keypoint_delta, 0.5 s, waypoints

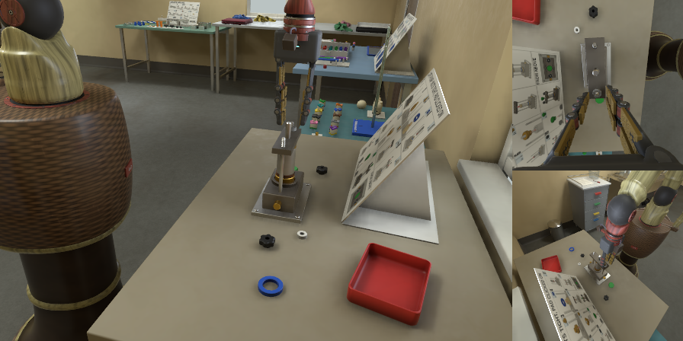R 89 270 829, 0 100 0, -97 0 25, 36. Base. Camera 1263, 1 44 90, 100 -3 0

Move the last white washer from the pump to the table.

R501513500500500501500500501 B500500500
